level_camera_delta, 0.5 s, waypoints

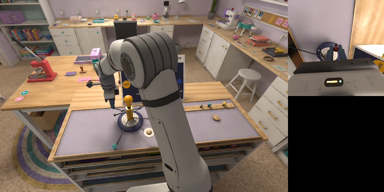R -172 542 525, 0 100 0, -17 0 99, 16. Base. Camera 658, 0 67 74, 100 0 0

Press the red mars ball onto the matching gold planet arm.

R500508500500500500494 B500500500
